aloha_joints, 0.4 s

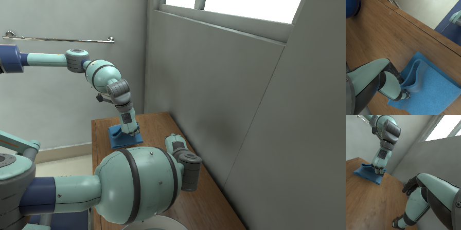R joints 100 41 -123 57 -1 59 84, 668 -237 108, 12 41 -90, 23 87 43, 70, tips 15 4 124, 21 89 125, 4 89 125, -12 90 122. L joints 88 11 -91 81 -105 80 151, 583 4 51, 31 54 -78, 0 82 57, 1, tips 16 -32 126, 20 -47 125, 5 -48 126, -13 -47 122. Torso joints 308. Camera 473 -627 548, 37 76 -53, 92 -37 11
[1.538, 0.196, -1.596, 1.413, -1.831, 1.390, 2.627, 0.01, 0.016, -0.032, 0.126, 0.020, -0.047, 0.125, 0.005, -0.048, 0.126, -0.013, -0.047, 0.122, 1.749, 0.720, -2.149, 0.991, -0.012, 1.035, 1.463, 0.73, 0.015, 0.004, 0.124, 0.021, 0.089, 0.125, 0.004, 0.089, 0.125, -0.012, 0.090, 0.122, 0.308]

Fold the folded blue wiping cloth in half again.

[1.537, 0.189, -1.596, 1.405, -1.832, 1.389, 2.626, 0.00, 0.016, -0.054, 0.120, 0.020, -0.038, 0.121, 0.005, -0.042, 0.123, -0.013, -0.047, 0.122, 1.748, 0.719, -2.148, 0.990, -0.012, 1.036, 1.463, 0.74, 0.015, 0.004, 0.124, 0.021, 0.089, 0.125, 0.004, 0.089, 0.125, -0.012, 0.090, 0.122, 0.308]
